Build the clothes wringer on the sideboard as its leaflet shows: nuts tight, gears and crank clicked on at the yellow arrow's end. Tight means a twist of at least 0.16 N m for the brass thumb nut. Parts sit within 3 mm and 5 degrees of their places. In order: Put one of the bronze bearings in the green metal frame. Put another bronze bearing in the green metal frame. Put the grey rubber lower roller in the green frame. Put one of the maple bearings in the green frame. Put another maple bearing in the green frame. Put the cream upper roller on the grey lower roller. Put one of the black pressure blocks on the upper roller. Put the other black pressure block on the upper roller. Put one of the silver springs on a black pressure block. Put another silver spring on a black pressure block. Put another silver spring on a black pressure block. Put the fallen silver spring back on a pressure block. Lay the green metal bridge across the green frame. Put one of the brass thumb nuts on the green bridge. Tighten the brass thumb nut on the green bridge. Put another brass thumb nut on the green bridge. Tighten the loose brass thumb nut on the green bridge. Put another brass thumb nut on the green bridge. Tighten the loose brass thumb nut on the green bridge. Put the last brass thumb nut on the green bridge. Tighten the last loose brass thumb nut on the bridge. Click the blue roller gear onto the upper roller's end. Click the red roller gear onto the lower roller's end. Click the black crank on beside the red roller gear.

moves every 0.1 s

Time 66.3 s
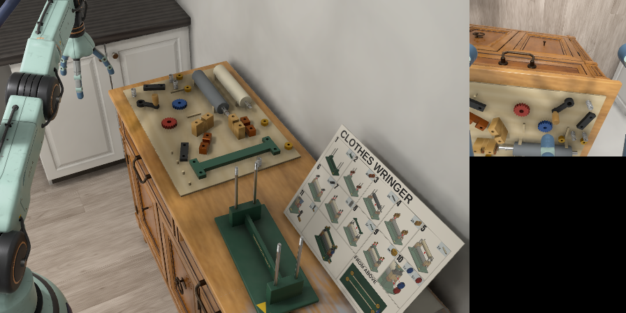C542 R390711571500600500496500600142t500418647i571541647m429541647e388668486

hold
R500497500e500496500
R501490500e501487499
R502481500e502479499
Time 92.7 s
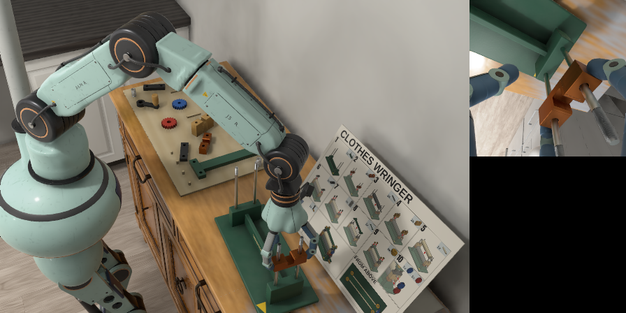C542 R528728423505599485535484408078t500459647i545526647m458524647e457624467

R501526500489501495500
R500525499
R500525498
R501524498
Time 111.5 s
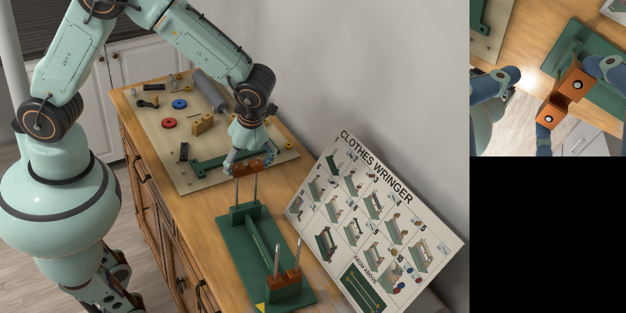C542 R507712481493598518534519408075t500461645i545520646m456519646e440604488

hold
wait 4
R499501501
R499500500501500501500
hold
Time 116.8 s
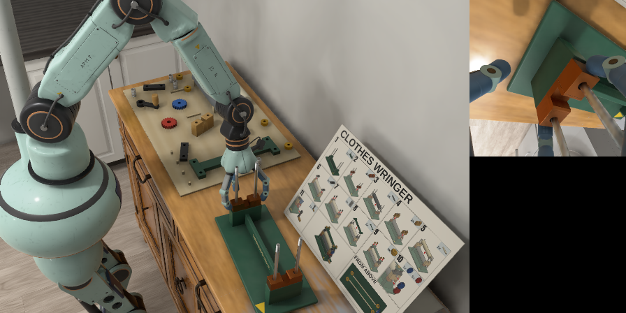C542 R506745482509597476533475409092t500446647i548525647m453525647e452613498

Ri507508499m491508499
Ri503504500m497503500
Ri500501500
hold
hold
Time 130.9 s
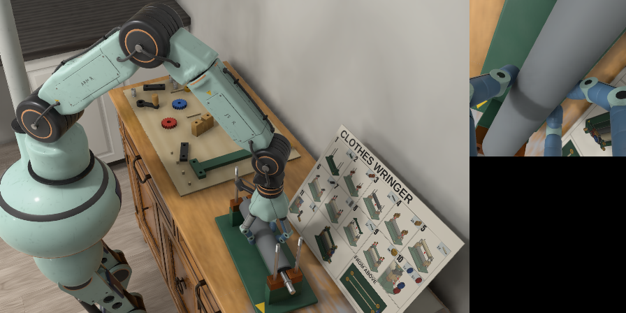C542 R521745449502600495594500534046t500460646i518519643m482519643e460624475

Rt500489500i527511503m474510503
Rt500492500i516502501m484503501
Rt500498500i507498500m494499500
Rm499497500
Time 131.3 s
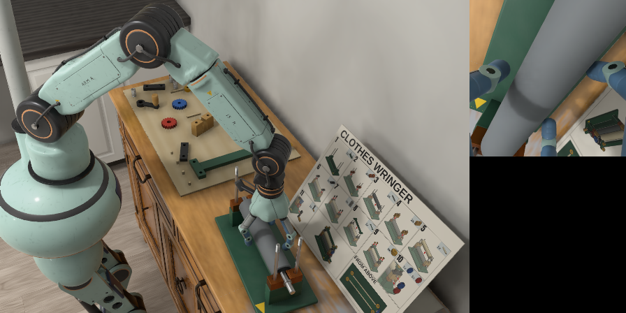C542 R521745449502600495594500534085t500450647i543526647m457526647e460624475

hold
R500499500i499499500
R500498500
hold
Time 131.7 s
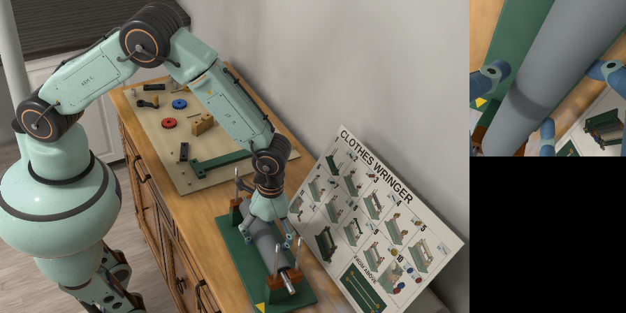C542 R521744449501600495594500534083t500451647i543525647m457525647e460624475

hold
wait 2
R500486500
R500470499
R500455499
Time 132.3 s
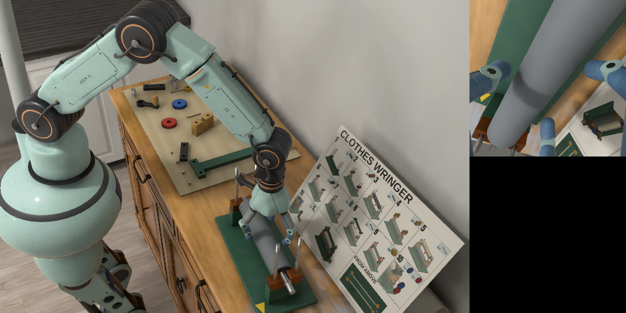C542 R521738449502600495594500534083t500451647i542524647m457525647e457621476

R500445500
R499439501
R498438502
R498440505500501500500
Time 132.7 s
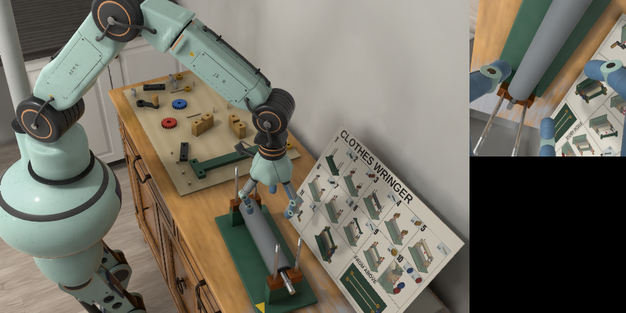C542 R521712449502600495594500534083t500451647i542524647m457525647e447611480

R497445510500502500500t500501500i499499500m501499500
R493462521501505501500t500505499i494497499m506497499
R490479533501508500500t500503500i498499500m502499500
R485498544501511500500t500506499i492496499m508496499
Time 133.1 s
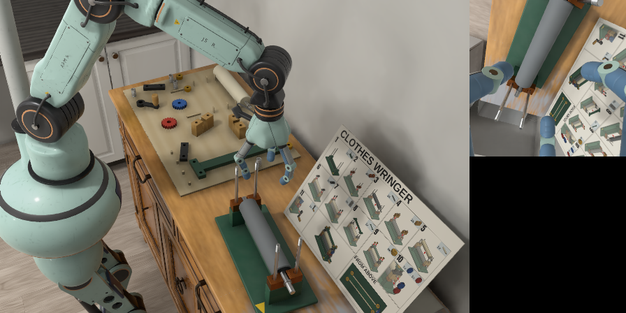C542 R518695458502600495596499527075t500454646i539523646m461523646e438604485

R481511552501513500500t500500501i499500500m501500500
R479520554501514500500t500500501i500500501
R479523554501514500500t500501500i500500501m500500501
R479524554502514500500t500502500i501500501m500500501
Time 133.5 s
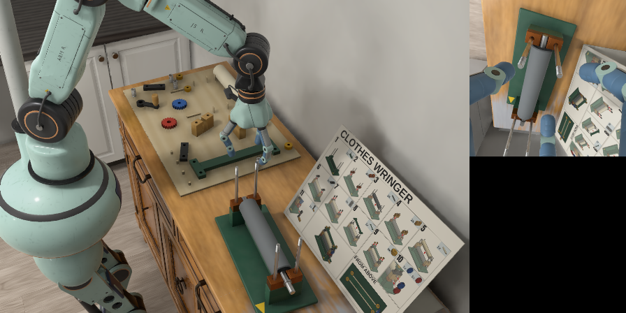C542 R510702481502600495600499506073t500455647i538522647m462522646e432600494

R480523554502514500500t500501500i499499500
R481521553502514500500t500504500i494496499m506496499
R482521554502513500500t500503500i498499500m502498500
R482522555502513500500t500507499i492495498m508495498
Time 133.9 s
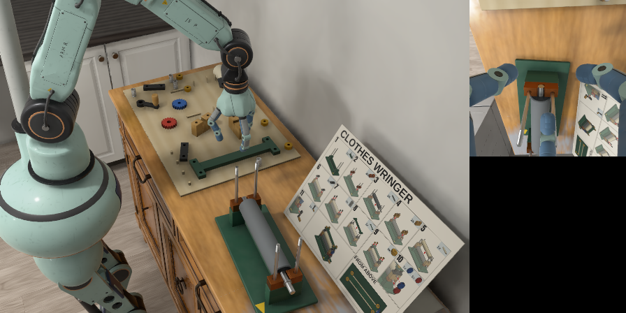C542 R501712505501600496599498485065t500459647i534520647m466520646e430599501

R482523555501514500500t500501500i499500500m501500500
R482524555501514500500t500501500
R482524555502514500500i500500501m500500501
R482524556502514500500t500501500i500500501m500500501
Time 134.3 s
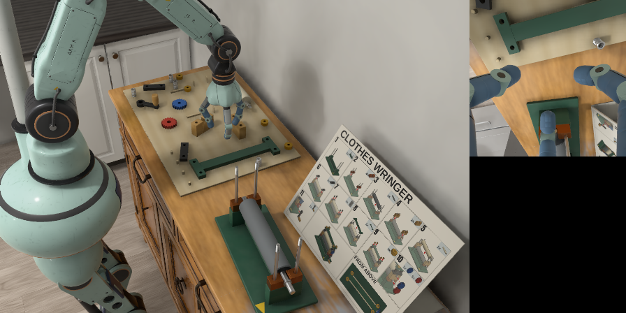C542 R493722529501600497594498465061t500461646i533519646m467519646e432601510

R482524556502514500500t500500501
R482525557502514500500t500505499i494496498m506496498
R482524556502514500500t500504500i498499500m502498500
R482522555502513500500t500506499i492495498m508495498
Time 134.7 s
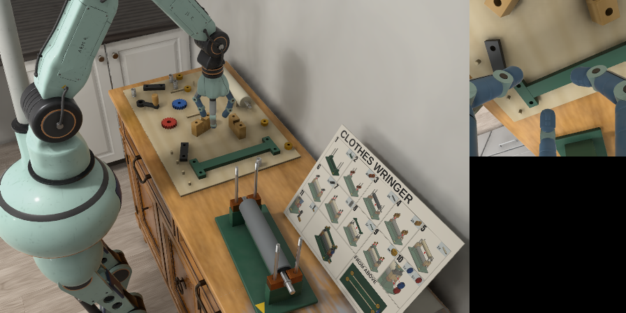C542 R485733553500600498584498446053t500464646i529517646m471517646e435606523

R482521554502513500500t500501501i500500501m500500501
R485523545502511500500
R489525532502509500500t500499500
R494522517
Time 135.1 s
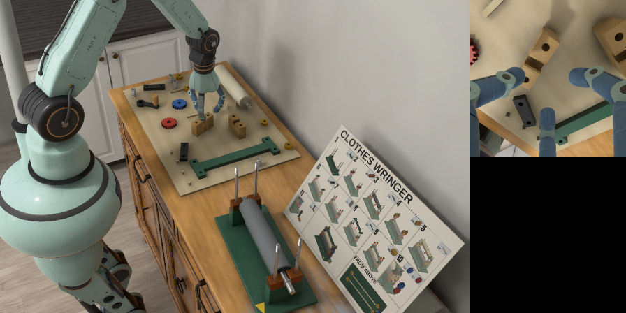C542 R479743573500600499574499432051t500466647i529516647m471516647e438613535

R497516506
R500508501
R500503500500500500500
hold
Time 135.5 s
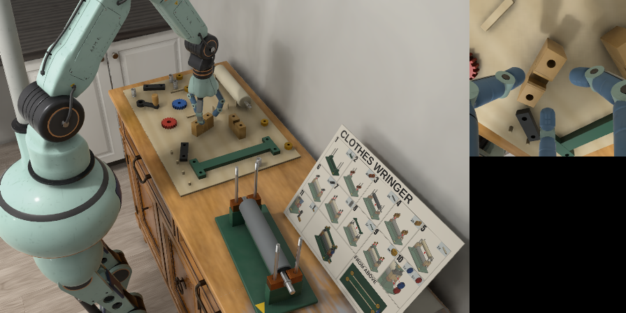C542 R478747574500600500573500431052t500466646i529517647m471516647e439616538

hold
R499510498501500500500
R498521497
R499521498
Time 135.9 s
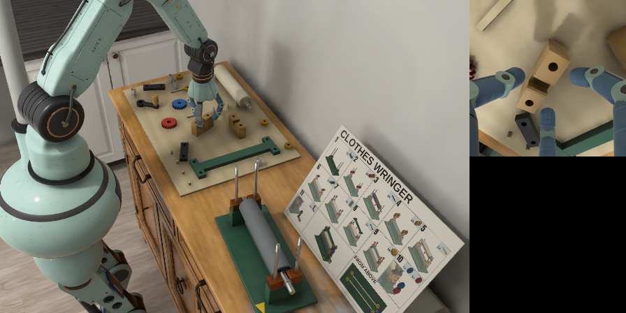C542 R477752574500600500573500431052t500466646i529517647m471517647e441618539

R499514500t500505501i494497500m506497500
R500507501t500511501i490494500m510494500
R500503500t500512500i495497500m506496500
Rt500506500i495497500m505497500
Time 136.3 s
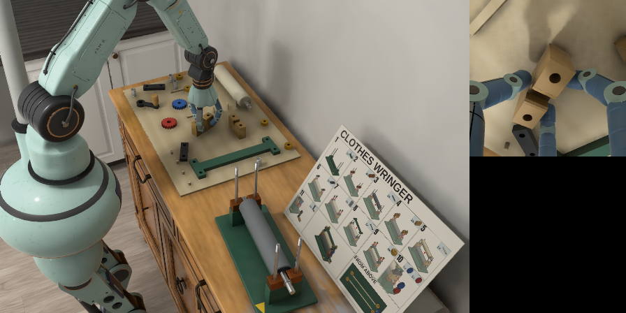C542 R477756574500600500573500431035t500474647i522513647m478513647e443620540

Rt500504498i495497498m505497498
Rt500509496i487492494m512493494
Rt500515493i482489490m518489490
Rt500517492i483488490m517488490
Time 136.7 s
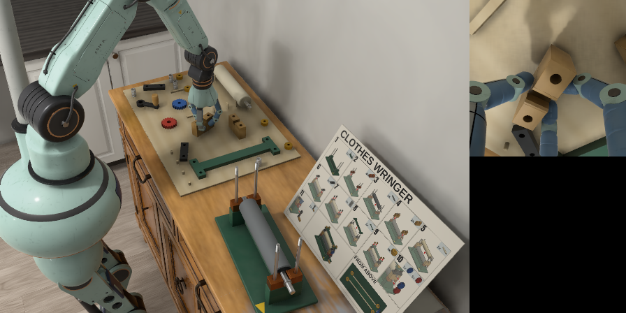C542 R477756574500600500573500431024t500476647i514511644m486511644e443620540

Ri486489492m514489492
Rt500517493i490489494m509490494
Ri493490495
hold
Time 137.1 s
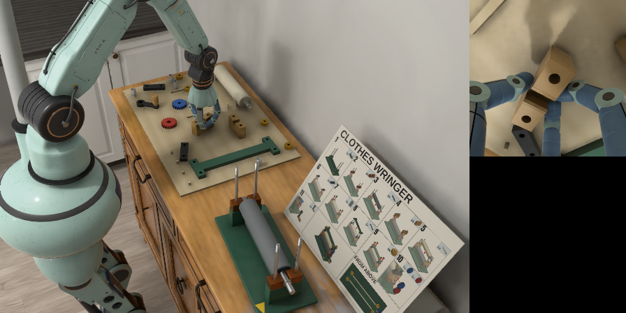C542 R477756574500600500573500431017t500476646i507510642m493510642e443620540

hold
R500492500
R500484497
R501477484500501501500
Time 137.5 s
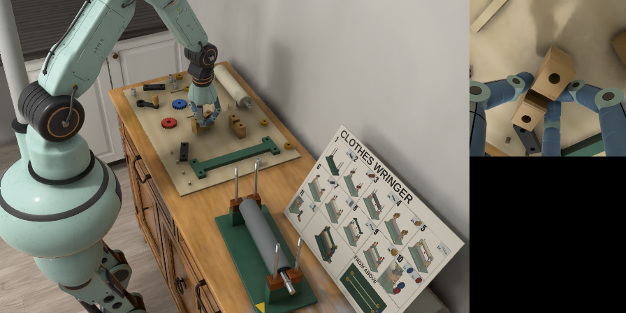C542 R477752573500600500573500431017t500476647i507510642m493510642e441618539

R503473470500503501500
R505472457500504500500
R506472448500504500500
R507471446500504500500
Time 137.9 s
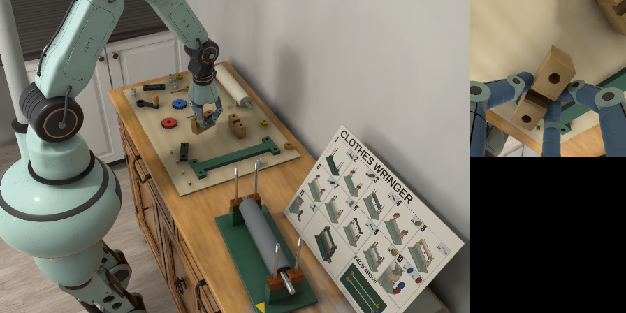C542 R479740556500600501569501428017t500476647i507510642m493510642e437608525

R508470446499504500500
R508470446499504500500
R508471446499504501500
R507471446499504501500
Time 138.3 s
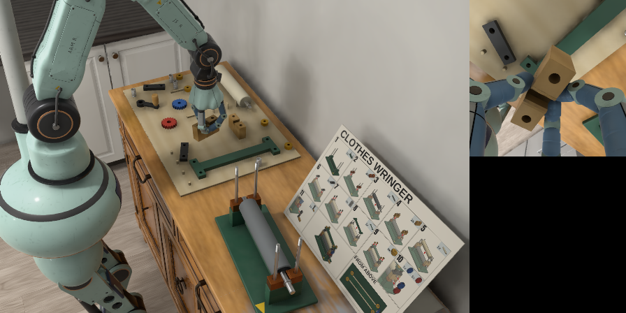C542 R482728532500600502565501424017t500476647i507510642m493510642e429600510

R507470445499504500500
R507470445499505500500
R508472445499505500500
R511473445498504500500
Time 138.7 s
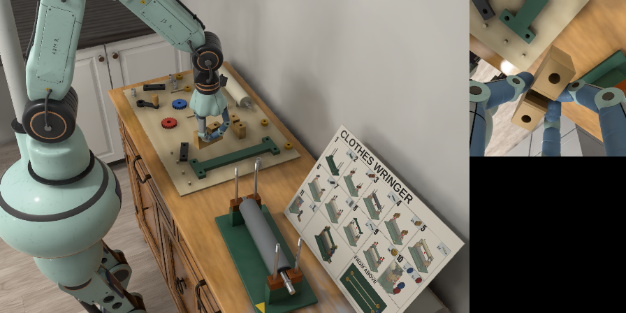C542 R485715509500600502559502419017t500476647i507510642m493510641e420595501

R514474445498504500500
R517478445499505501500
R519480443499505501500
R522482444499505500500
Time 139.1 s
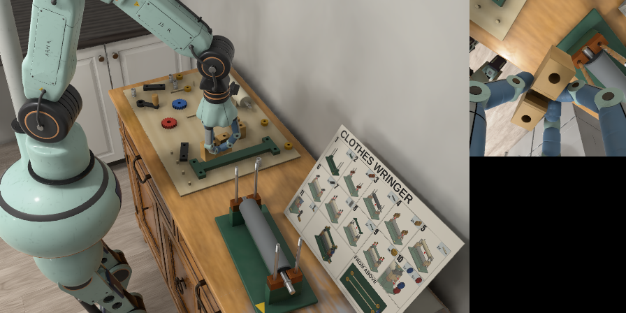C542 R492705484499600502554502416017t500476647i507510642m493510641e420595495

R526484445499505500500
R529486447499505500500
R531488447499505500500
R532488447499505500500
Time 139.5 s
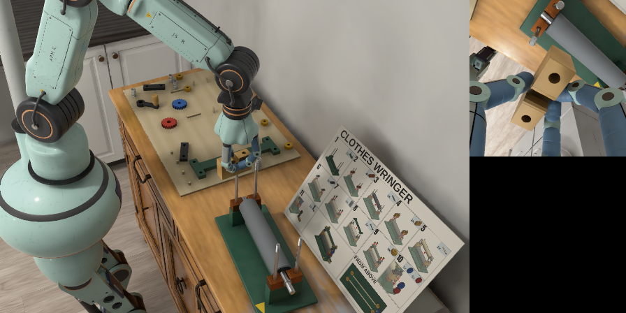C542 R503698461499600502547502412017t500476647i507510642m493510641e429599487

R531489448499505500500
R531490449499505500500
R531491449499505499500
R531492449499505499500
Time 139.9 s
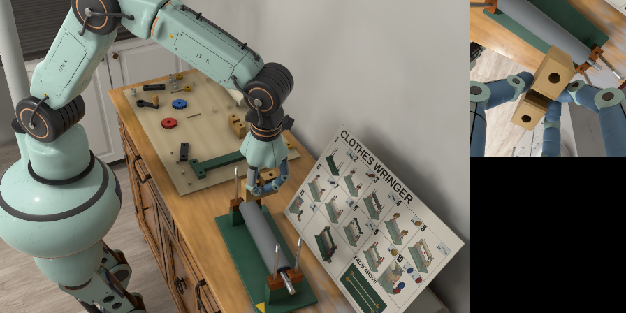C542 R517693438499600502540502408017t500476647i507510642m493510641e442608475

R531492450499505500500
R528495456499504500500
R523502464499503499500
R515515477499502499500
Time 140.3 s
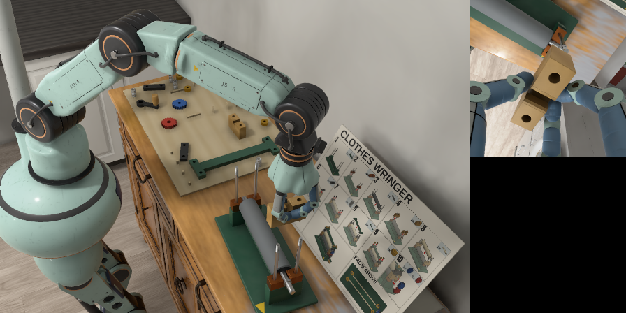C542 R529692419499600501535501406017t500476647i507510642m493510641e454623462

R507525488
R502524495
R500516499
R500508500500501500500
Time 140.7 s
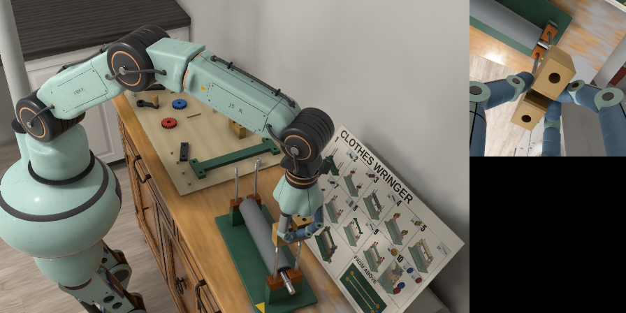C542 R530701415500600501534501406017t500476647i507510642m493510641e457627460

Rt500518492i494489495m505490496
R500500500
hold
R500501501
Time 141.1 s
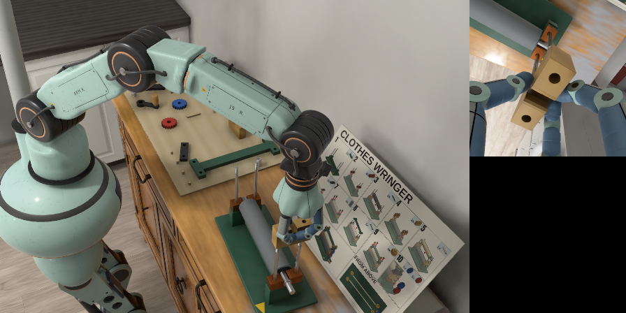C542 R530702415499600501533501406017t500476647i506510642m493510642e457628460

R499505501504499500500
R498508501507498501500
R498509500506499501500
R500509500
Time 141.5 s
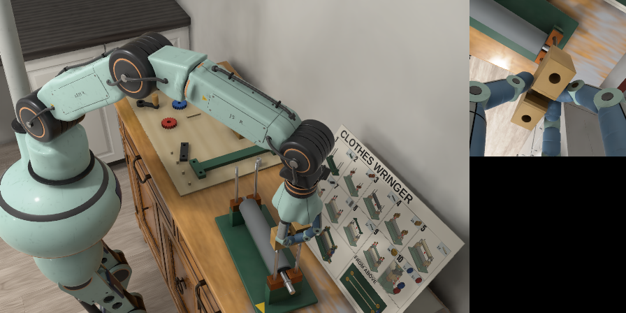C542 R530705416498600508534508406017t500476647i506510642m493510642e458630457

hold
R500501500
hold
hold
hold
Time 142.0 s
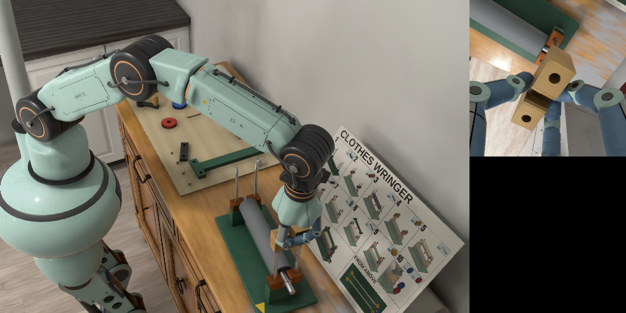C542 R530706416498600508534508406017t500476647i506510642m493510642e458631457

R500506501
R500511502499500500500
R500512501
R500509500
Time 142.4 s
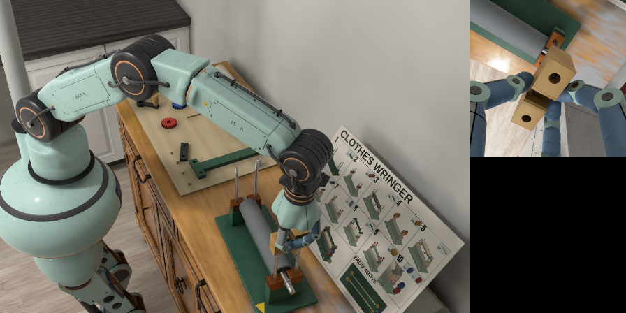C542 R530710416498600507534508406017t500476647i506510642m493510642e458631457

R500507500
R500506500
Ri495488494m505489495
hold
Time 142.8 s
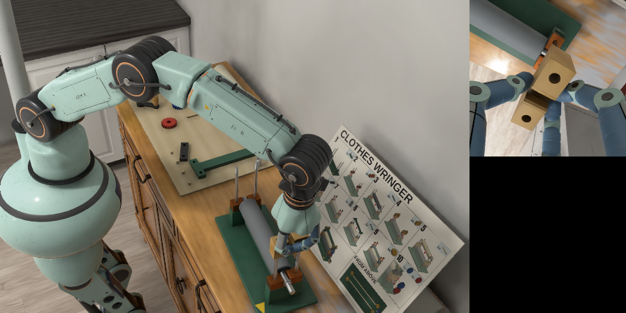C542 R530712416498600507534508406017t500476647i506510642m493510642e459632457

hold
R499512500
R499526499
R500535499
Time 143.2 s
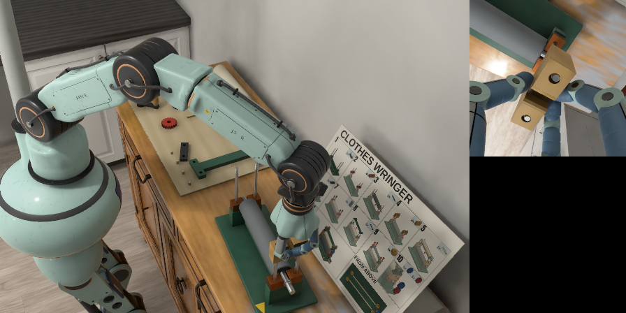C542 R530717416498600507534508406017t500476647i507510642m493510642e460633457

R500538499
R500532500
R500524500
R500516500
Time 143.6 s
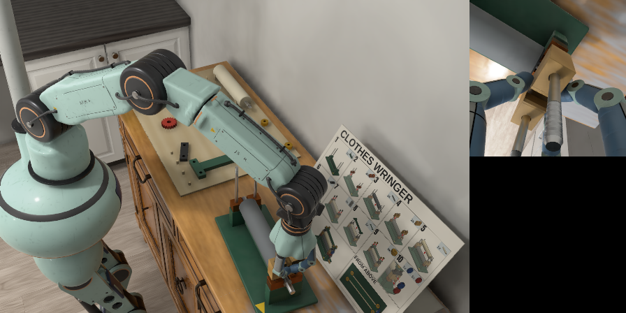C542 R530731416498600507534508406017t500476647i507510642m493510642e462638455

R501511500
R501506500
R500502500
hold
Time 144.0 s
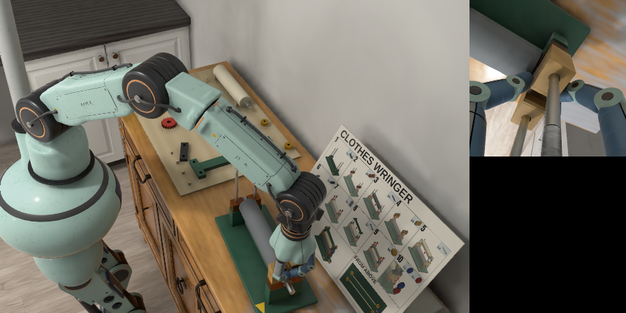C542 R530734416498600507534507406017t500476647i507510642m493510642e463639455

hold
R500501500t500514495i496491496m503492497
Rt500505499i499497499m501497499
R500502500t500499500i501501500m499501500
Rt500497499i503502500m497502500
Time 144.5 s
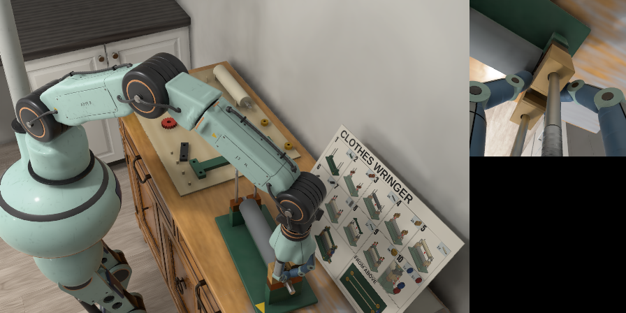C542 R530734416498600507534508406018t500474647i507510642m493510642e463639455

Rt500496499i505503500m496503500
Rt500490499i518506503m483506503
Rt500492500i517505504m483505504
Rt500497500i514504504m485504504
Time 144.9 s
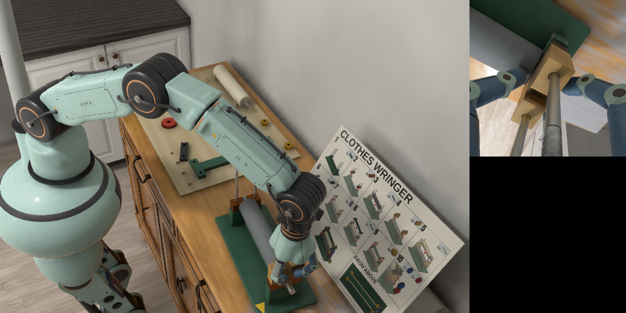C542 R530734416498600507534508406041t500465646i520515644m480515644e463639455

Ri508501502
Rt500502500m496500501
hold
R500501500m498500500
R500500500
hold
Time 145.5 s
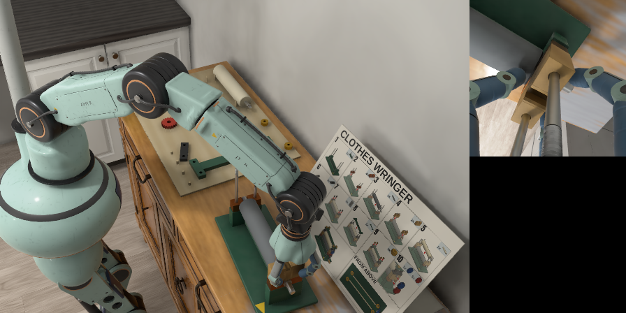C542 R530734416498600507534508406050t500467646i528516646m472517646e463639455

hold
R500486500
R500470500
R500453499
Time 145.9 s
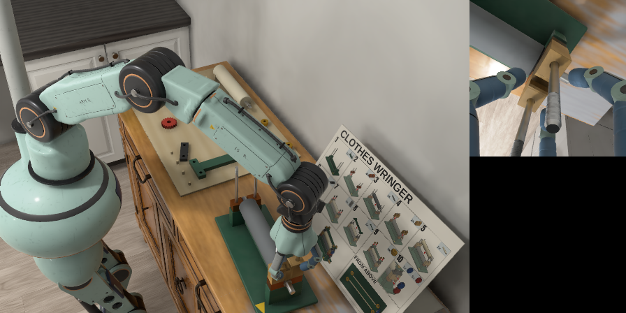C542 R530725416499600507534507406050t500467646i528516646m471517646e462637456

R501442499
R500438503
R497440509500498501500
R492453520500494501500
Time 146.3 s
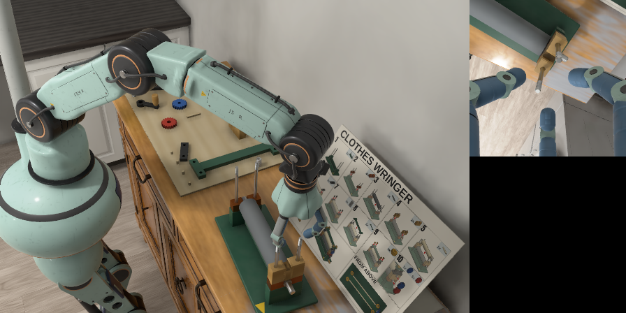C542 R529699419498600507536507407050t500467646i528516646m471517646e457628459

R487467532500489500500
R482486546500485499500
R478501555500482499500
R476508558500481499500
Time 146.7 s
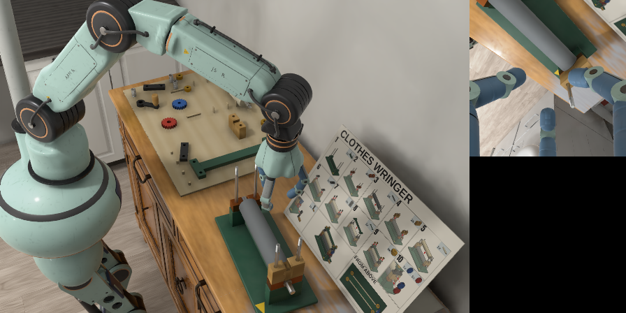C542 R521695439499600506557506418050t500467646i528516646m471517646e448613471

R476509557500481499500
R477509557500481499500
R477509557500480500500
R479510557500481500500
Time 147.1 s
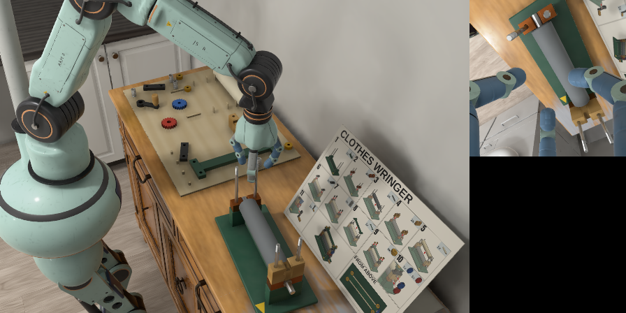C542 R511699465499600504579504439050t500467646i528516646m471517646e437603485

R480513557500481499500
R483515558500481499500
R487515559500482500500
R490518559500483500500
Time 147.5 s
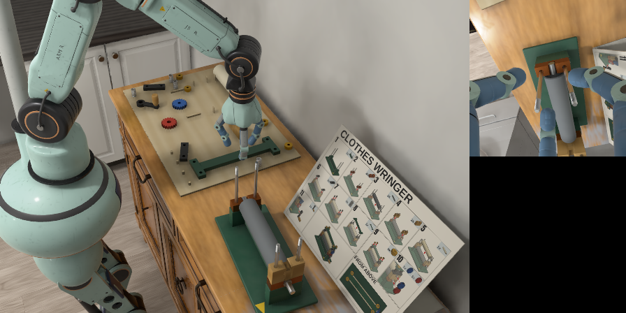C542 R504706490499600502593502463050t500467646i528516646m471517646e430599494

R492521559501482500500
R496523558501483500500
R500524559501484499500i501501500
R503524558500484499500
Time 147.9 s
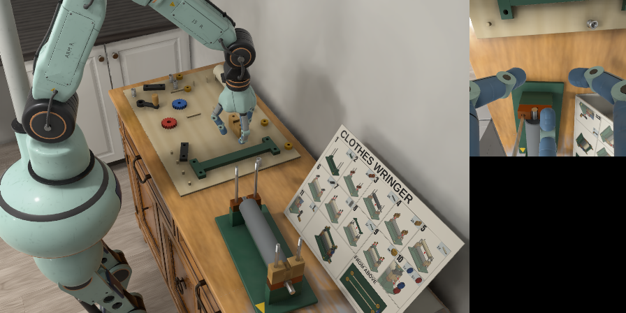C542 R503716516499600502599501488050t500467646i528516646m471517646e433601503

R503524558500484500500
R505525559501484500500
R505526560501484499500
R504525560500484499500
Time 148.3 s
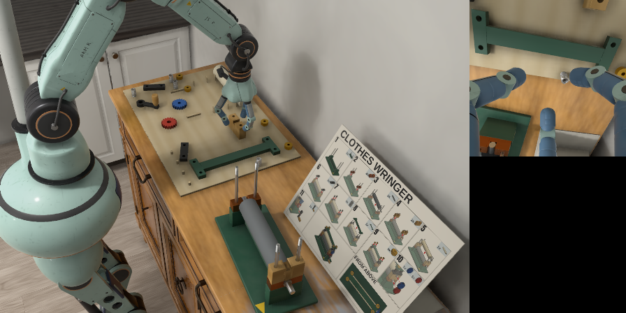C542 R504727542499600500599501513051t500467646i529517646m471517646e442608515

R503524559500484499500m499500500
R504525558501484500500
R504526556501485500500
R504527547500487499500
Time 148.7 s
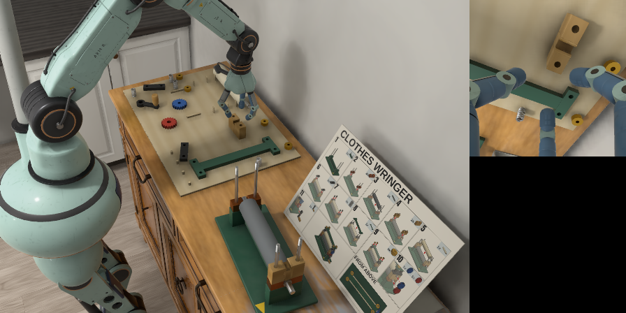C542 R506738566499600500594501535051t500467646i529517646m471517646e449618529

R502527537500490499500
R501522521501494500500
R501516507
R501509501
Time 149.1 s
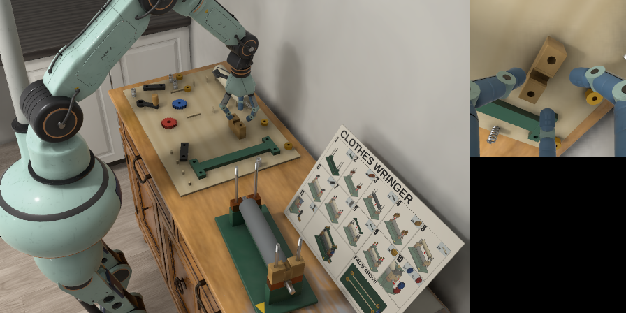C542 R506746574499600500591501543051t500467646i529517646m471517646e452626537

R500503500
hold
hold
R500508499
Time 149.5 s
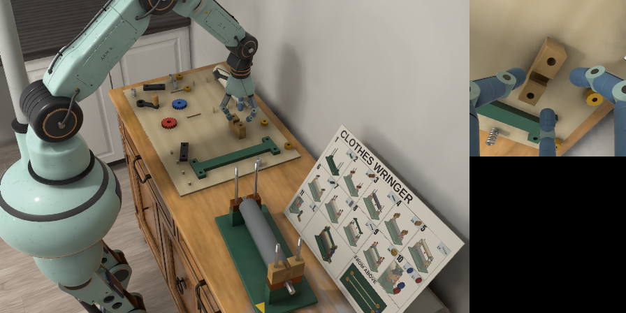C542 R506747574499600500591500542051t500467646i529517646m471517646e453627537

R500516498
R500518499500500499500
R500515500
R500512499
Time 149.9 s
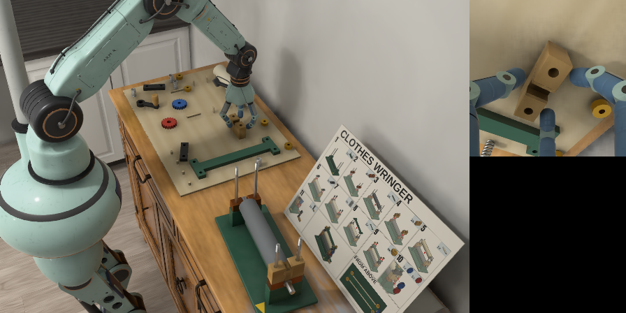C542 R506754574500600500591500542051t500467646i529517646m471517646e455630538

R500508499t500506500i495497500m505497500
R500504500t500511500i490494500m510494500
Rt500503500i498499500m502499500
Rt500505499i493496498m507496498
